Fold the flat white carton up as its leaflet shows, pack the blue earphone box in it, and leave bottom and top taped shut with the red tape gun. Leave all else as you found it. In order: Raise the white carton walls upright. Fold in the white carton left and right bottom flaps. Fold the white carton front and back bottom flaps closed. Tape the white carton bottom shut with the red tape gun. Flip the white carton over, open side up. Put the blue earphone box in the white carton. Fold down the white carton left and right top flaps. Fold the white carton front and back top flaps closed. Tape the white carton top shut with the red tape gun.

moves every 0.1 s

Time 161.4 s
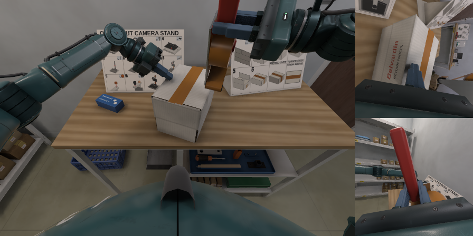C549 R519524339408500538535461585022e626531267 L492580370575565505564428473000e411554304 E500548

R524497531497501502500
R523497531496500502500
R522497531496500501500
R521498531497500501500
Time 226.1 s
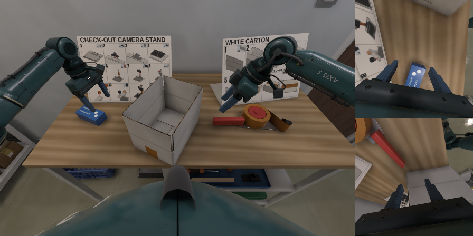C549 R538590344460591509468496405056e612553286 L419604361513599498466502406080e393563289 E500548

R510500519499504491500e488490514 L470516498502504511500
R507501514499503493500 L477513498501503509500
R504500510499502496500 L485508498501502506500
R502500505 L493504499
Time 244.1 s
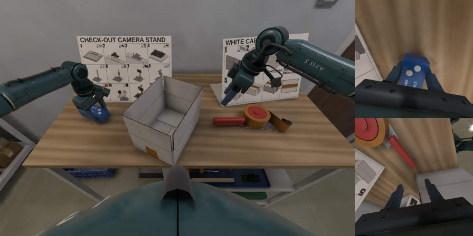C549 R541591351471595509463498407056e607550291 L413621362500600500461500408055e390554290 E500548

L500469499
L501464499
L504463499
L509462498
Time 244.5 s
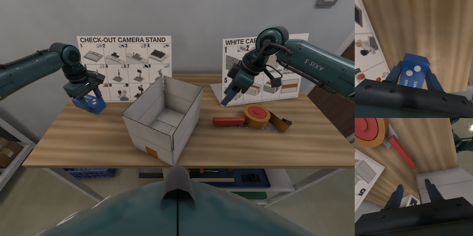C549 R541591351471595509463498407056e607550291 L414606361500600500461500408055e388549289 E500548

L512462496
L515464494
L518465493e501483503
L521468493
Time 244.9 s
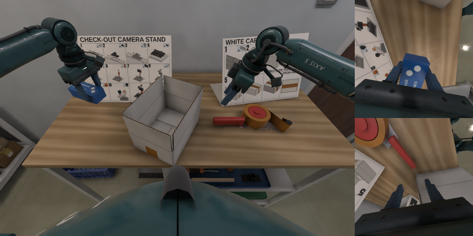C549 R541590351471595509463498407056e607550291 L420591359499600500461500408055e388542290 E500548

L523471493
L524476493
L524481492500501500500
L527483491
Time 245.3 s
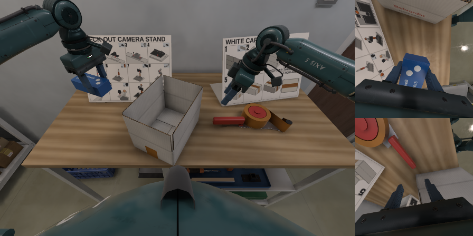C549 R541590351471595509463498407056e607549291 L432579355499600500460500408055e390537292 E500548

L530484490500501500500
L533486490
L536487489499502500500
L537489489
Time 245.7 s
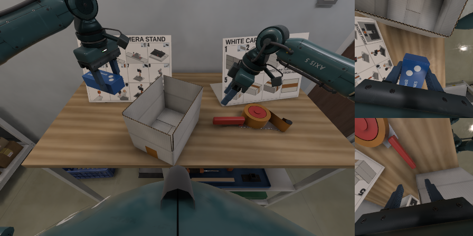C549 R541590351471595509463498407056e607549292 L447573351499600500458499409055e395535296 E500548

L537491489500501500500
L537493489e516493510
L536495490500501500500
L536498490
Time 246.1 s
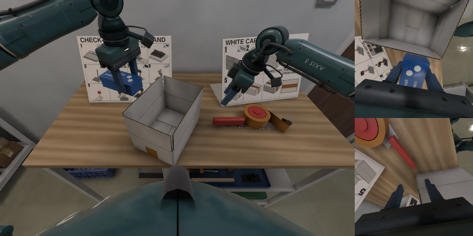C549 R541590351471595509463498407056e607550292 L463571346499600500457499410055e403533301 E500548

L535501491
L535501492
L536500492
L536502492
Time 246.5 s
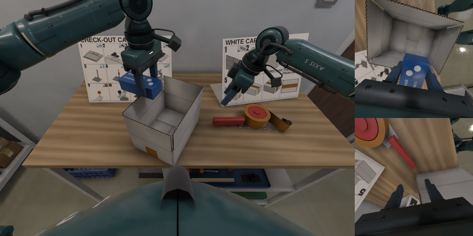C549 R541590351471595509463498407056e607550291 L479572342499600500457499410055e413533306 E500548

L536504493
L536505493e527498508
L533504494
L524503495
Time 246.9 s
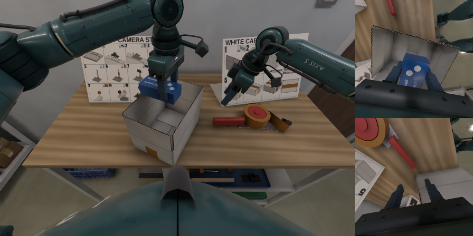C549 R541590351471595509463498407056e607550291 L494574339499600500457499410055e425533309 E500548

L515503497
L507502499
hold
hold
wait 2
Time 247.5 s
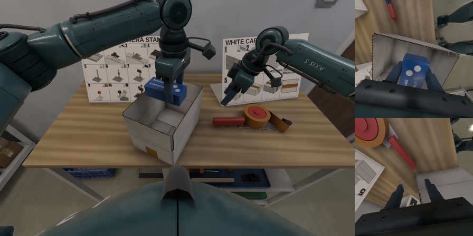C549 R541591351471595509463498407056e607550291 L497574339499600500457499410055e428534310 E500548

L500504501
L500509501
L500516501
L500522501
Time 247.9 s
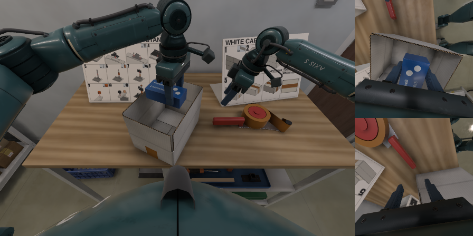C549 R541591351471595509463498407056e607550291 L497579339499600500457499410055e428536310 E500548

L500525500
L499526499
L499526500
L499527500e498510499
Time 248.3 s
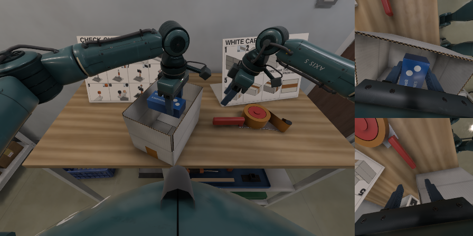C549 R541591351471595509463498407056e607550291 L497590339499600500457499410055e427542310 E500548

L500527501
L501527501
L501526501
L500523501
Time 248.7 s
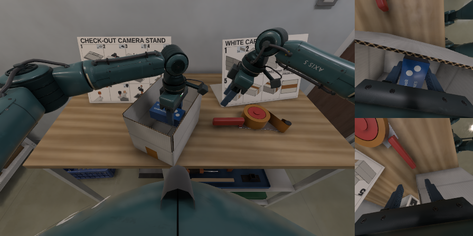C549 R541591351471595509463498407056e607550291 L497603340499600500457499410055e427548310 E500548

L499517500
L500510500
L500505500
L500502500
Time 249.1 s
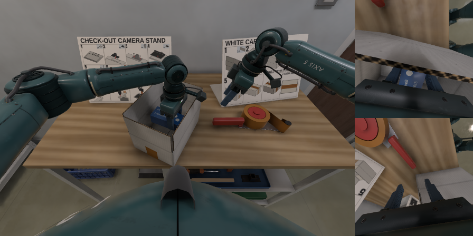C549 R541591351471595509463498407056e607550291 L497609340499600500457499410055e427551309 E500548

hold
hold
L500503500
L500508499
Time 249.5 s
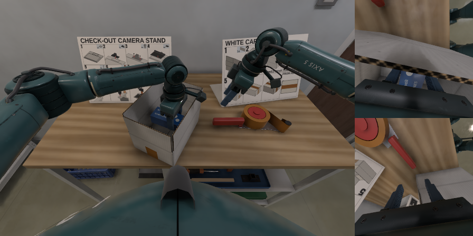C549 R541591351471595509463498407056e607550291 L497609340499600500457499410055e427551309 E500548

L500514499
L499516499
L499514499501500501500
L500510499
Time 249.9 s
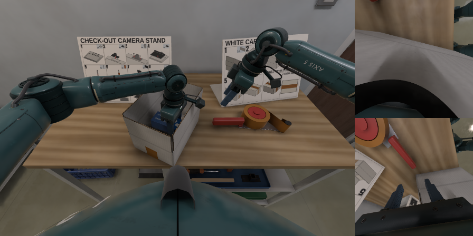C549 R541591351471595509463498407056e607550291 L496616339498600500457499410055e427555309 E500548

L501505499
hold
hold
L499502500
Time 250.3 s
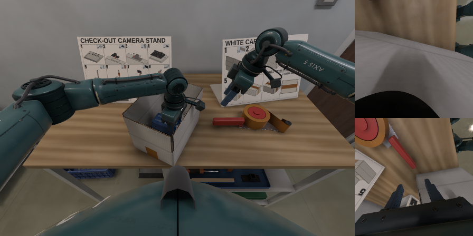C549 R541591351471595509463498407056e607550291 L497617339498600501457500410055e428555308 E500548

L499505500
L499508500
L500510501
L500511501
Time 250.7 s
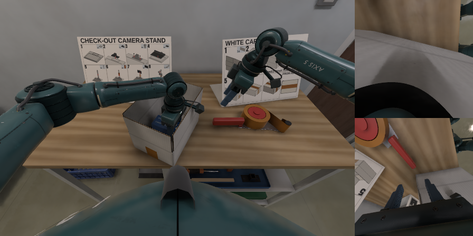C549 R541591351471595509463498407056e607550291 L496620339498600500457500410055e428557308 E500548

L500511500
L500508500
L500505500
L500502500
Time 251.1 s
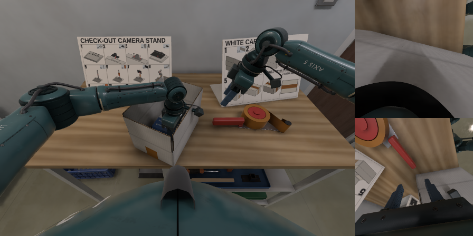C549 R541591351471595509463498407056e607550291 L496624339498600500457500410055e428559308 E500548

hold
hold
L500500500
L500501501
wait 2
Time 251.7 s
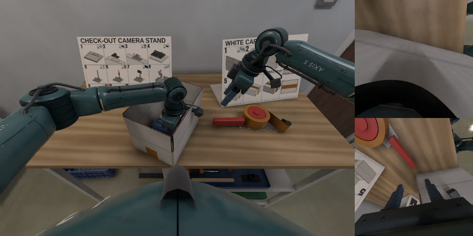C549 R541591351471595509463498407056e607550291 L496625340498600500457500410055e428559308 E500548

L500501500500500500517
hold
hold
hold
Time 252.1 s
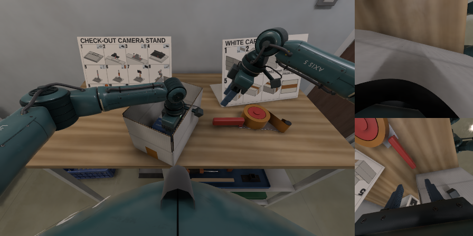C549 R541591351471595509463498407056e607550291 L496625340498600500457500410072e428559308 E500548

hold
hold
L500496500e499495502
L500491499
L500484500
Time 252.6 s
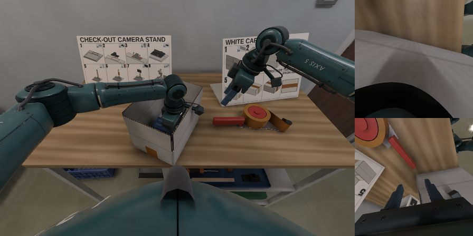C549 R541590351471595509463498407056e607550291 L496621339498600501457500410072e428557308 E500548

L500479500
L500475500
L500474500
L500473500
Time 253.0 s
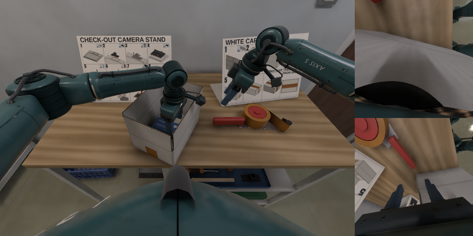C549 R541590351471595509463498407056e607550291 L496610339498600501457500410072e427552309 E500548

L500473499
L500473500
L500474500
L500474500e501484502
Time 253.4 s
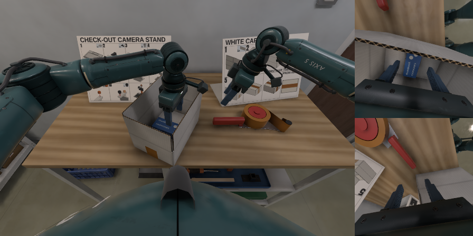C549 R541590351471595509463498407056e607550291 L496598339498600501457500410072e426547310 E500548

L500475500
L500482500
L500489500
hold
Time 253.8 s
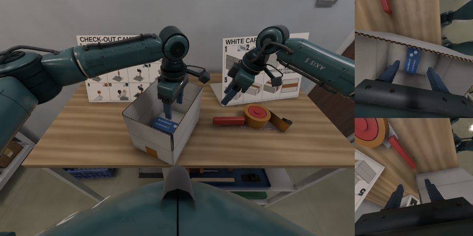C549 R541590351471595509463498407056e607549292 L496591339498600501457500410072e427542310 E500548

L500499500
hold
hold
R499498509499501497500 L500486499500499500484
R498495518498502493500 L499473499
